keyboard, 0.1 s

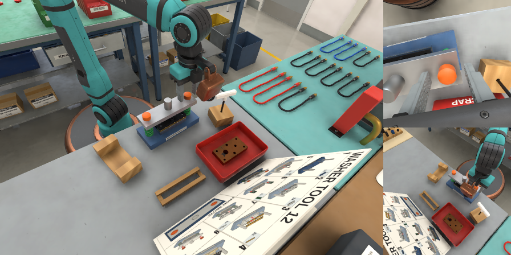R 13 455 515, 0 100 0, 77 0 63, 50. Camera 575, 5 77 63, 100 -6 0

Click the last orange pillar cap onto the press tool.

> r8
